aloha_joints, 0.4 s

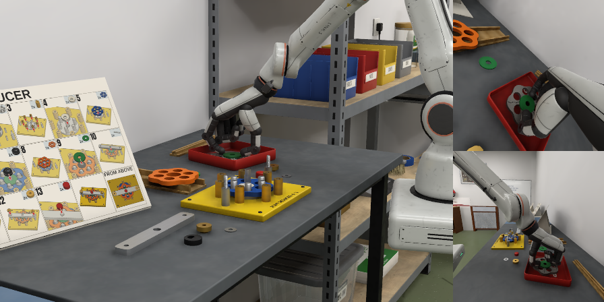R joints 26 15 118 42 21 -68, 605 -191 13, 0 1 -100, 100 -9 0, 25, tips 23 34 155, 24 97 156, 9 62 97, -14 58 86, -31 57 78. Torso joints 450. Base. Camera 159 1693 501, 23 -94 -24, -97 -24 0
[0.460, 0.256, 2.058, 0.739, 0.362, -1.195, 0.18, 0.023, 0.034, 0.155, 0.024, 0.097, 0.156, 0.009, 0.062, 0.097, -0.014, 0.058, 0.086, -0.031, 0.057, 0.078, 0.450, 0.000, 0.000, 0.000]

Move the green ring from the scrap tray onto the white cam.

[0.456, 0.228, 2.055, 0.658, 0.385, -1.120, 0.07, 0.024, 0.041, 0.153, 0.025, 0.090, 0.154, 0.009, 0.063, 0.092, -0.015, 0.059, 0.083, -0.030, 0.058, 0.076, 0.450, 0.000, 0.000, 0.000]
